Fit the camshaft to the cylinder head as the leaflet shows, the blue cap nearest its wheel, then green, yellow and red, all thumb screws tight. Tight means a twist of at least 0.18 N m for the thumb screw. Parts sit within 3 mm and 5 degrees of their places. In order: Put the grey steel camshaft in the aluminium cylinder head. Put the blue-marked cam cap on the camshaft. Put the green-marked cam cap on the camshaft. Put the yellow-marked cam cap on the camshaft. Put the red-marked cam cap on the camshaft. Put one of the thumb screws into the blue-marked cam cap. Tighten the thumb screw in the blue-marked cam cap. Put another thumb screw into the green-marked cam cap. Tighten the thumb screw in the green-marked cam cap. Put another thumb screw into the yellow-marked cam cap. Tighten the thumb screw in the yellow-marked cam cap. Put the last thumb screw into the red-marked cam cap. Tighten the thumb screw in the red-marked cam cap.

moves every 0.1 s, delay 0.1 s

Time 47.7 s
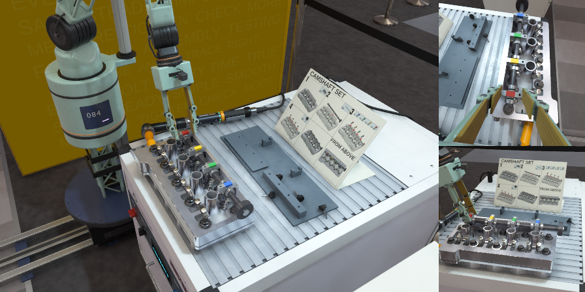C539 R467706527516594470413500451058e434511564

R500501500500500500510
hold
hold
hold
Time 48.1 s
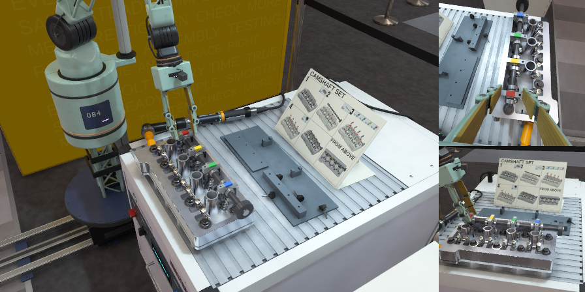C539 R467706527517594470413500451062e434511564

R500500500
hold
hold
R499489502499500499500
R502478502499499497500
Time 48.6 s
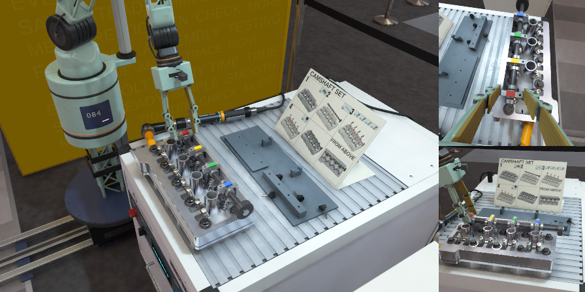C539 R467706527517594470413500451069e434511564

R518476495499500494500
R537484484501501492479
R546493479504502492500
R543495480505503491500
